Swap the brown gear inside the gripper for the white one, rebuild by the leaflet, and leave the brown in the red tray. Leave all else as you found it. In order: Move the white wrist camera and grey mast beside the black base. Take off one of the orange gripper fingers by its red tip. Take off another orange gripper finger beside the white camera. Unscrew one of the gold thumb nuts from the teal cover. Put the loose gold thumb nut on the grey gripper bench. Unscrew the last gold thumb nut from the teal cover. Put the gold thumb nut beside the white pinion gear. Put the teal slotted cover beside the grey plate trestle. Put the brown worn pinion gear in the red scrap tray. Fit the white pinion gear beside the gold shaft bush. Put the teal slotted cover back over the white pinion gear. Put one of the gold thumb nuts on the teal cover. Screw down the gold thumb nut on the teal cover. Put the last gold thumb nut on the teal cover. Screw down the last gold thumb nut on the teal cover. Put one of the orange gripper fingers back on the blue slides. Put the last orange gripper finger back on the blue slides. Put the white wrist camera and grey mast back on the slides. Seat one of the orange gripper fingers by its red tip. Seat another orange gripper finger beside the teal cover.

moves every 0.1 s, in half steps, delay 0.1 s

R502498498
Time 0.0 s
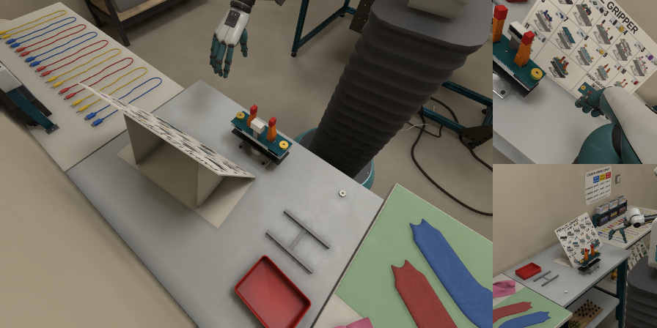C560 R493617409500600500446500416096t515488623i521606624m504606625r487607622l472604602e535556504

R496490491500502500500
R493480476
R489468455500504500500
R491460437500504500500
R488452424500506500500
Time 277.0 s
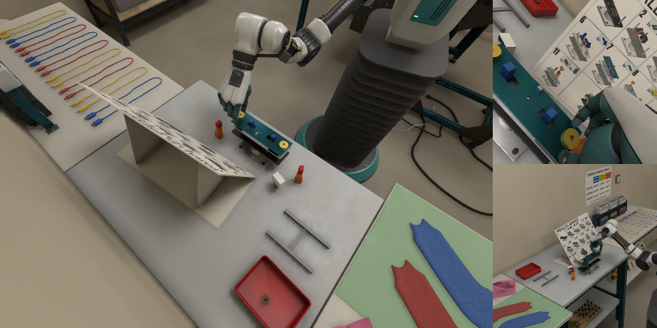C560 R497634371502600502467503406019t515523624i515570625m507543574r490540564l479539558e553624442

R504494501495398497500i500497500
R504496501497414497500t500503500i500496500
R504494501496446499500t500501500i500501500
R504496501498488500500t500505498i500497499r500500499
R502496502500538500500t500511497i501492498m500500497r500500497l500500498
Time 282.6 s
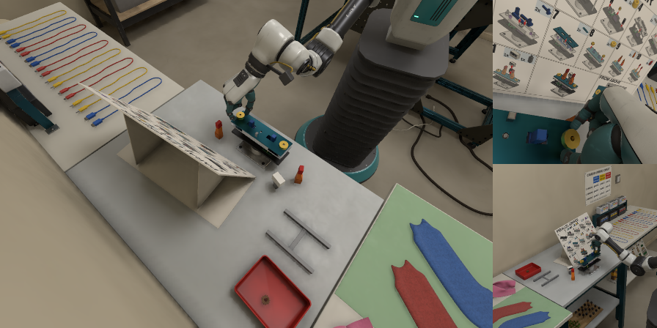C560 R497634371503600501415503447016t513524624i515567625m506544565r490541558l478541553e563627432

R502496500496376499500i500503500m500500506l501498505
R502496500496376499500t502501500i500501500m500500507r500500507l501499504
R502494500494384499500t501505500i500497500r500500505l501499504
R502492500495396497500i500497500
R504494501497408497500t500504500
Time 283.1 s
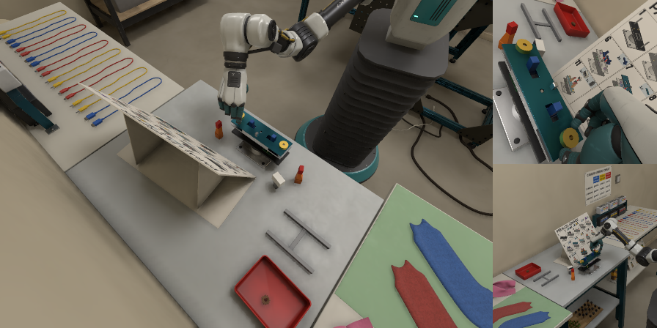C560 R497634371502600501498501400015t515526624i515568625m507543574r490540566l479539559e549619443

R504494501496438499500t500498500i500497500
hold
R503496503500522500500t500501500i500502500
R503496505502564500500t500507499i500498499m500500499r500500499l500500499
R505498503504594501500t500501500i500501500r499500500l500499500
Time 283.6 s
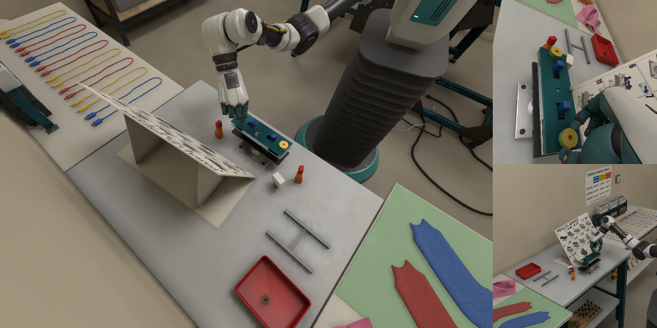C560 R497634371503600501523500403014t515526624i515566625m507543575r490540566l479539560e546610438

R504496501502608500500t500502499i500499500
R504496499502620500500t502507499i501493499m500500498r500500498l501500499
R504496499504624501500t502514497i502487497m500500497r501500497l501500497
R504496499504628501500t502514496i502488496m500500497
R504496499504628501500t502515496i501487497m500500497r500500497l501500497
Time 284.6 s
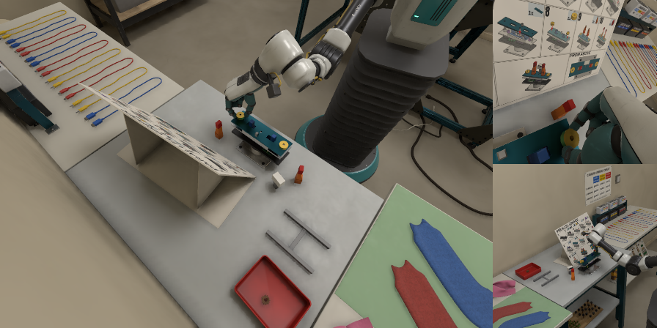C560 R497633372503600499401503512009t513529624i515563625m507544568r491540561l479539555e568623423

R502498498500448500500t501496500i500504500
R504498501498402500500
R502496502498378500500i500502500
R502494502498374500500
R504494501496372499500t501499500i500501500m500500502r500500502l500500501
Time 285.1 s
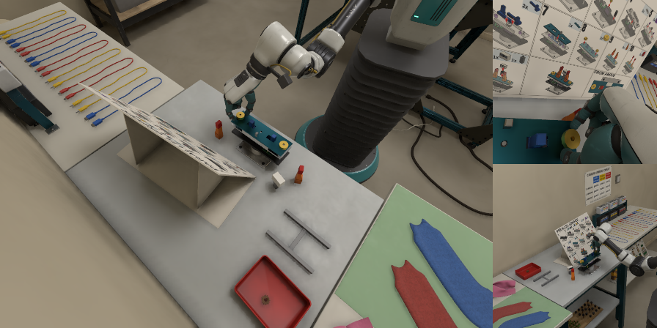C560 R497634371503600501410503457015t513525624i516567625m507544570r491540562l479539556e564627430

R506494501496372499500i499502500m500500503l500500502
R504494501494374499500t501499500i499503500
R502496500494380499500t501505500i499497500m499500503r499501503l500500503
R502496500494390499500t501505500l500500502
R502494500496400499500
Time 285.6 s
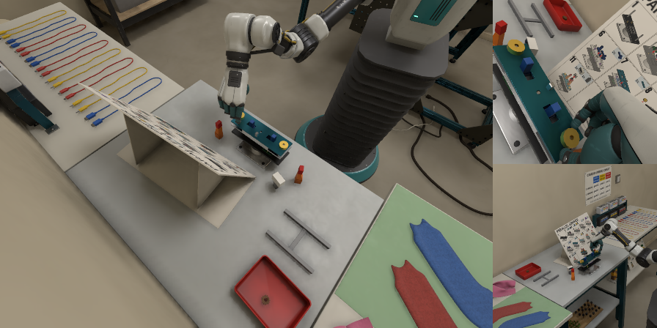C560 R497634371502600501489502401014t514526624i515568625m506543573r490540565l479539559e550621443

R502494500496420499500t500501500i500499500
R504494499496456499500t500506499i501495499m500500498r500500498l500500499
R504496501498502500500t501512497i502490497m500500497r500500497l500500497
R504496501502548500500i502489497m500500497l501500497
R504496501502582500500t501510497i501493498m500500497r500500497
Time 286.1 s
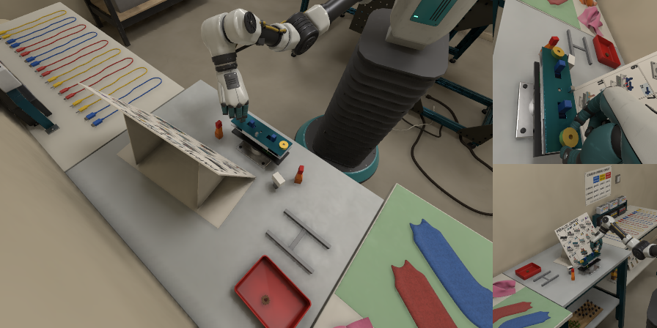C560 R497634371502600500527500404010t515528624i516564625m506543572r490540564l479539558e546609438

R504496501502600500500t502512497i501491498m500500497r500500497l501501498
R504496501502612500500t503514496i501489497m500500497l500500498
R504496499504620501500t504516496i501487496m500500497r500500497l500500498
R504496499504626501500m500500497l500500498
R504494499504626501500t505516496m500500497r500501497l500501498
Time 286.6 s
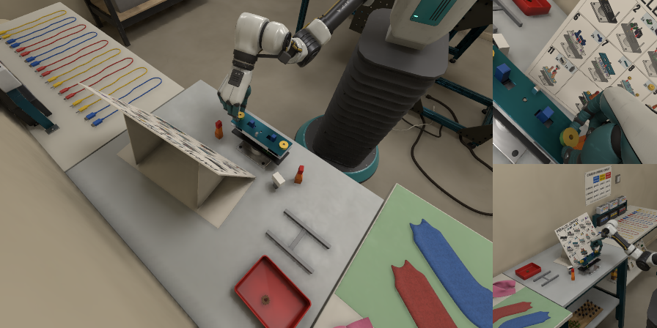C560 R497634372503600501444502417010t513528624i516563625m506543567r490540560l479540555e553625443

R502496498504628501500i502489496m500500497r500501497l500501498
R502496498506626501500
R503494497506626501500i502489497m500501498r500501498l500501498
R503494497506594501500
R502494498503548503500
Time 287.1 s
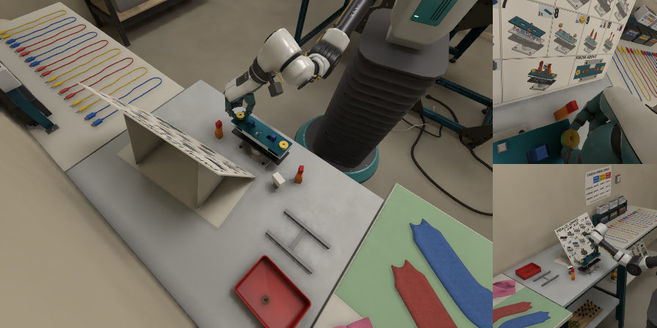C560 R497634371504600500400504506010t513528624i516562624m506544564r490541557l478541552e567623425

R502494500m500501499r500502499
hold
hold
Rt504512497i501492498
R502496498500490500500t501504499i500497499
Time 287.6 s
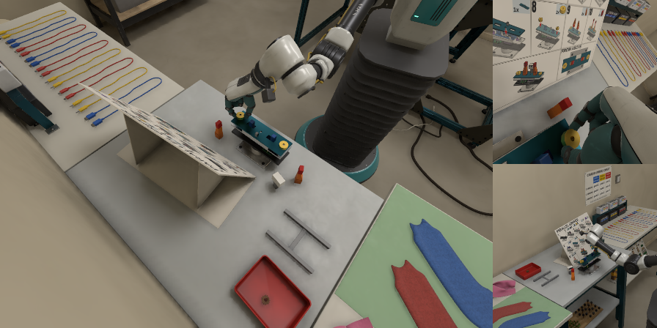C560 R497634371503600500402503517010t514529624i516562625m506545562r490543556l478541551e569620421

R502496498498452500500t500499500i500501500r500499500
R502496500498410500500t500497500i500503500
R502494502498382500500t500495500i500504500
R503494503496374499500
R504494501496372499500m500499501r500500501l500500501
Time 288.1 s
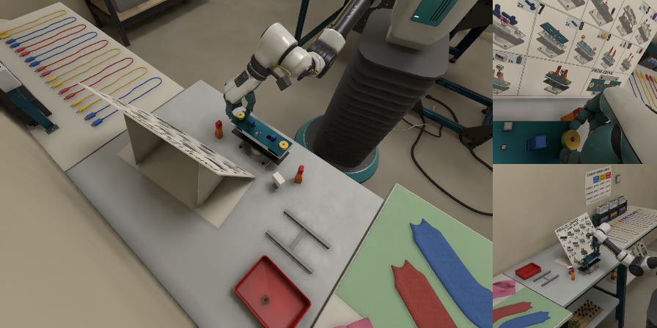C560 R497634371503600501408503460017t514524624i516566625m506545562r490542556l478541551e565626429

R504494501496372499500t501499500i500502500m500499505r500499504l500499504
R502492500496374499500t501500500i500502500m500499506l500499503
R502492500494378499500t502506500i500497500m500499510r500498509l501498507
R502494500494386499500t501506500i500497500
R503494503494398499500
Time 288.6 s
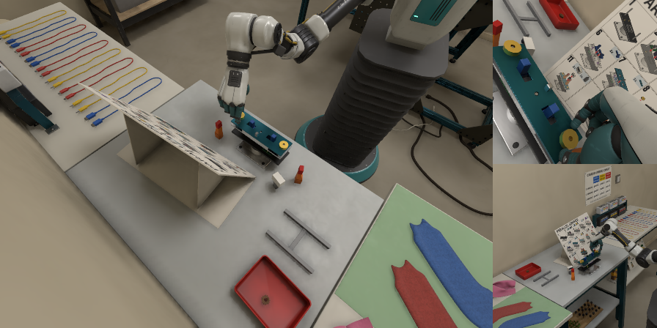C560 R497633371502600502487502401015t515525624i515568625m506543571r490540563l479539557e550621443

R504494501496416499500t500501500i499500500
R504494501498452500500t500506498i500496499m500501500r500500499
R504496501500492498500t500511497i501491498m500500497r500500497l500500498
R503498503500540500500t501516495i502487496
R503496503502576500500m500500497r500500497l501500497
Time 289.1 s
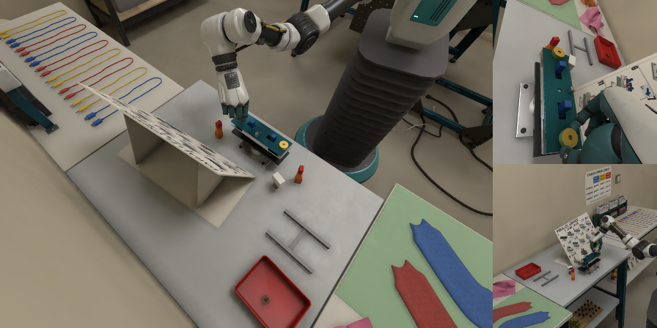C560 R497633371503600501530500404011t515528624i515564625m506544572r490540564l479539558e546609438

R505498503502600500500i502488496m500500497r500500497
R506496499502614500500t504514497m500500497r500500497l501501498
R504498499502624500500m500500497r500500497l500500498
R505496497504626501500m500500497r500500497l500500498
R505498497504626499500
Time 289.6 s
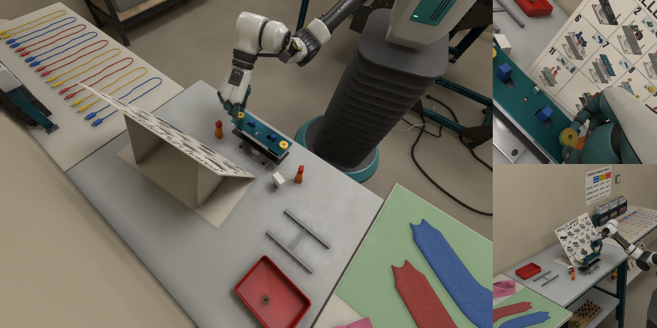C560 R497634372503600500445502416009t513529624i516563624m506544567r491540560l479540555e553625443

R505498497504626501500t506515496i501489497m500500497r500501498l500501498
R505498497504626501500
R505498495506626501500t506515496
R505496495504598501500t503507499i501495499
R505496495503552503500t500499500i501500500m500500501r500499501l500499501
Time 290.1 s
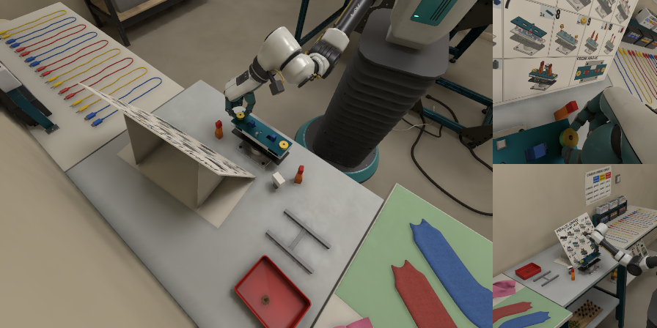C560 R497634372504600500400504504010t512529624i515563624m507544564r491541558l479540552e567624425

R503498497500486500500t501497500i501502500
R502498498500428500500t501497500i500503500
R502496502498390500500m500500501
R501494504496376501500
R502494502496374501500t500498500m500500501r500500501l500500501
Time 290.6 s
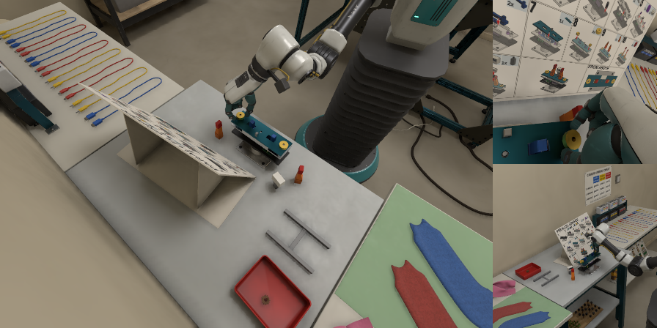C560 R497634371503600501405504468015t512525624i516567625m507544565r491540559l479539553e566626428

R502494500496372499500t501498500i500501500m500500504r500500503l500500502
R504494501496374499500
R502494502496378499500t502499500i500501500m500500505r500500503l501500503
R502494502494384499500t502506500i499498501m500500506r499501505l500500505
R502492502494394499500t502506500l500500504
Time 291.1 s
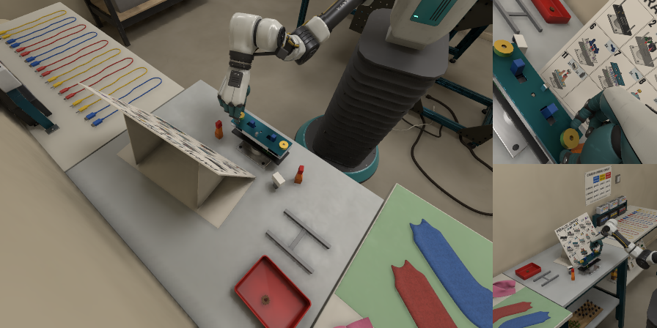C560 R497634371502600502479502402017t514523624i516568625m507543570r491540562l479539556e551623443

R503494503496406499500t501505500
R504494501496434499500t501501499i501498499r500500501
Rt501508498i502491498m500500498r500500499l501500499
R504496501500518500500t501514496i502486496m500500497r500500497l501500497
R503494503502560500500t501517496i502485496m500500497
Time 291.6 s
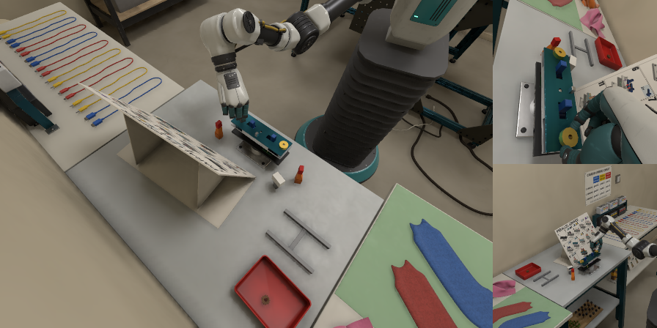C560 R497634371502600500533500406010t515528624i516564625m507543573r490540565l479539559e546609438

R503494503502590500500m500500497r500500497
R504496501502608500500m500500497r500500497l501500498
R504496499504618501500m500500497l501500498
R504496499504626501500t503514496m500500497r500500497l500500498
R504496499504626501500t503513496i501488496m500500497l500500498
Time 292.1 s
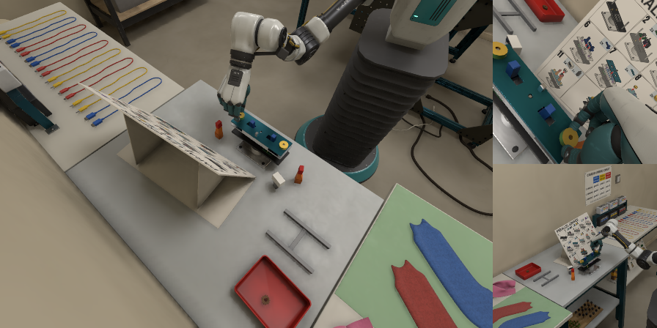C560 R497634372503600501455502411009t514529624i516563625m507543569r490540561l479539555e552623444

R504496499504626501500t504512497i501490497m500500497r500501497l500500498
R502496498504626501500t504511497i501492497m500500497l500501498
R502494498504626501500t504510497i501493498m500500497r500501498l500501498
R504494499506616501500t503508498i501496499m500500499
R504494499504574501500t501503500i500499500m500500501r500500501l500499501
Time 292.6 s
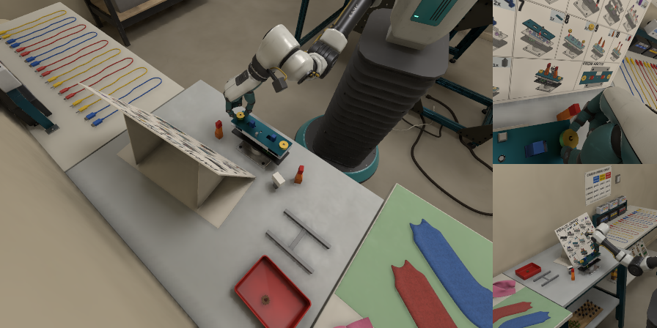C560 R497634372503600499400503503010t514528624i516563625m507543564r490541557l478541552e567623424

R504496499502520500500t500499500i500501500m500500502l500499501
R502498500500454500500t500497500i500503500
R502498500500408500500t501495500i500504500
R502496502498380500500
R504494501498374500500m500500501r500499501l501500501
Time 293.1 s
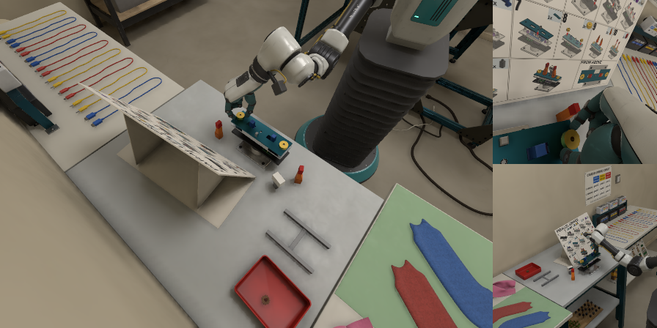C560 R497634371503600500402503478016t514524624i516567625m507543566r490541559l478540553e567625426

R506496501496372499500t501499500i500502500m500500504r500500503l500500503
R506496499496372499500t501500500m499500506r500500504
R504496501496370499500i500502500m499500506r500500504l500500502
R502494500494376499500t500506500i499496500m499500505r500500505l501500504
R502494500494386499500t500506500i499496500
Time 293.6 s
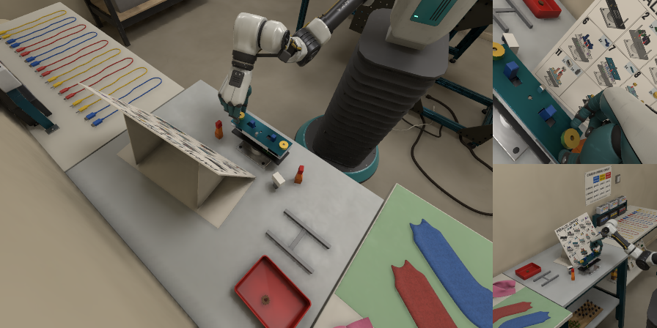C560 R497634371502600502470503405019t515523624i516570625m506543572r490540563l478539556e553624442

R502494500495400497500
R504494501496420499500i500499500l500500501
R504494501496454499500t501507498i501495498m500501499r500500499l500500499
R504494501500496500500t501512497i502489497m500500497r500500497l500500497
R502494500502546500500t501516495i502486496
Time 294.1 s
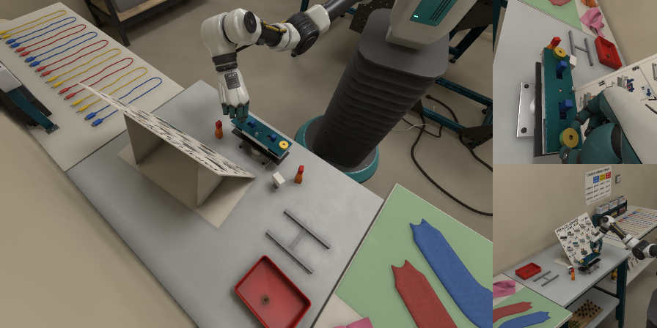C560 R497634371502600500533500406012t516527624i515565624m506543573r490541566l479539559e546609438

R502494500502582500500m500500497r500500497
R504496501502606500500t501516496m500500497r500500497l501501498
R502496498502616500500m500500497l501501498
R502496498502624500500m500500497r500500497l500501498
R502496498504626501500t504516496m500500497r500500497l500500498
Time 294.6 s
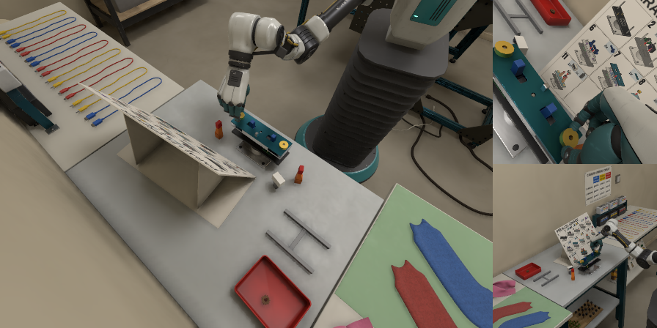C560 R497634371503600501461502408010t513528624i516562624m506543568r490540561l479540555e551622444

R502496498504628501500
R502496498506626501500t505517495i501490497m500500497r500501497l500501498
R502496498506626501500
R502494498506624501500
R502494498504588501500t506517495m500501498r499501499l500501499
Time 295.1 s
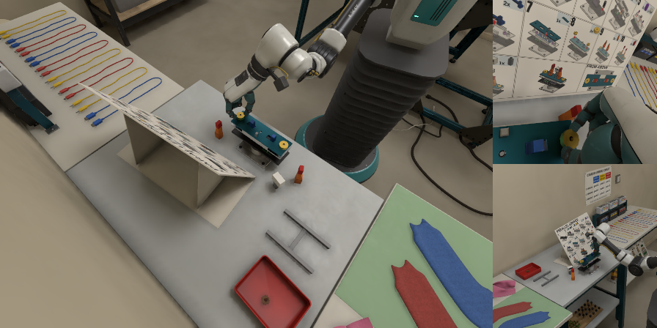C560 R497634371504600500401504488010t513528624i516562624m506543564r491541557l479541552e565626428

R502494498504544501500
hold
Rm500501500r500501499
hold
R502496500500500500500
